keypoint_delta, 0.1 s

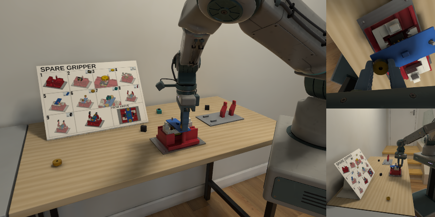R 76 326 714, -1 100 0, -8 -1 100, 25. Base. Camera 415, 0 34 94, 100 -1 0

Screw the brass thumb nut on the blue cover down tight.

R500499499489500526514500473 B500500500
